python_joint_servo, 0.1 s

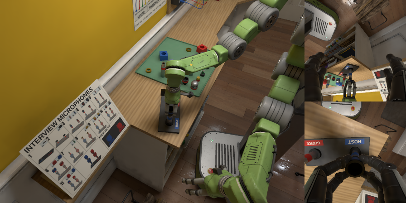R joints -43 32 10 55 140 118 88, 472 170 121, 0 0 -100, -8 100 0, 13, tips 19 -14 145, 18 15 145, -18 14 145, -18 -17 145. L joints 69 -7 58 50 134 162 -101, 304 503 181, 26 -43 -87, 85 52 0, 126, tips 18 74 147, 18 -74 147, -18 -74 147, -18 74 147. Torso joints 835. Base. Camera 435 830 946, 12 -64 -76, -98 -20 0
right.servo_j([-0.752, 0.551, 0.169, 0.965, 2.445, 2.066, 1.544])
right.gripper.move(0.013)
right.move_thumb(0.019, -0.014, 0.145)
right.move_index(0.018, 0.015, 0.145)
right.move_middle(-0.018, 0.014, 0.145)
right.move_ring(-0.018, -0.017, 0.145)
left.servo_j([1.208, -0.127, 1.018, 0.874, 2.341, 2.831, -1.765])
left.gripper.move(0.126)
left.move_thumb(0.018, 0.074, 0.147)
left.move_index(0.018, -0.074, 0.147)
left.move_middle(-0.018, -0.074, 0.147)
left.move_ring(-0.018, 0.074, 0.147)
torso.move(0.835)
base.move(0.000, 0.000, 0.000)

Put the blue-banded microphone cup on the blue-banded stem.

right.servo_j([-0.751, 0.556, 0.161, 0.958, 2.453, 2.053, 1.551])
right.gripper.move(0.000)
right.move_thumb(0.017, -0.004, 0.140)
right.move_index(0.021, -0.005, 0.136)
right.move_middle(-0.015, -0.004, 0.137)
right.move_ring(-0.016, 0.006, 0.134)
